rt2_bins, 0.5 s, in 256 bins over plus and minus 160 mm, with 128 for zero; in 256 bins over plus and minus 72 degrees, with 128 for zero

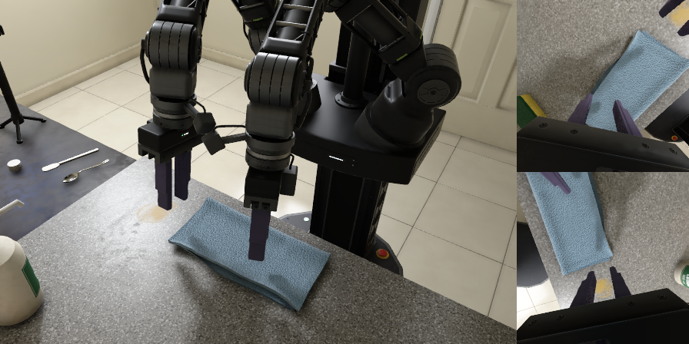R 586 -74 988, 17 0 -98, 99 0 17, 30. L 583 105 981, 19 4 -98, -88 -44 -19, 44. Camera 976 359 1496, -65 -43 -62, -55 83 1

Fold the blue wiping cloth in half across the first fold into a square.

0 103 63 145 128 126 128 185 117 54 128 121 124 188 153
